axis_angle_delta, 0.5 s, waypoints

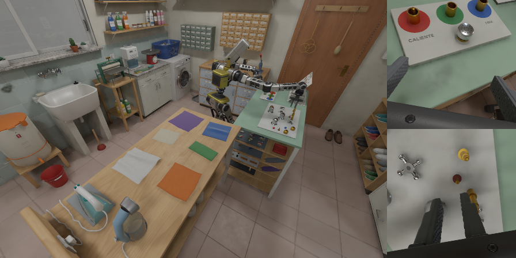R 261 -731 985, 0 0 -100, 38 -92 0, 24. L 519 -142 952, -11 -77 -63, -99 14 0, 110. Base. Camera -1332 -1322 1797, 44 64 -63, 83 -56 1

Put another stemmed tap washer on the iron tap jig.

right position: -0.2 -1.3 -6.9; rotation: -0.87 0.16 0.46 0.3; gripper: 2.4
left position: 0.0 0.0 0.0
base: 0.0 0.0 0.0
